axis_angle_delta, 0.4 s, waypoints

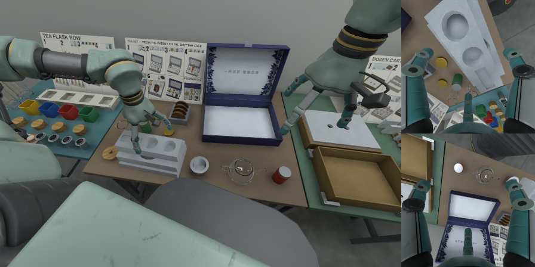R 440 -105 331, 0 0 -100, 0 100 0, 142, tips 0 -82 147, 71 41 147, -71 41 147. L 346 332 162, 0 0 -100, -99 -17 0, 139, tips 0 78 147, 67 -38 147, -67 -38 147. Base. Head 22 52. Camera 95 29 606, 56 23 -79, 37 -93 0

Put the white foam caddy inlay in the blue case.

right position: 0.0 0.0 0.0; rotation: 0.67 -0.72 -0.20 0.1
left position: -0.2 -0.1 -4.8; rotation: -0.77 -0.05 0.63 0.4; gripper: 11.9; thumb: 0.0 -0.3 0.1; index: -0.4 0.2 0.1; middle: 0.4 0.2 0.1
base: 0.0 0.0 0.0
head: 0.1 0.0
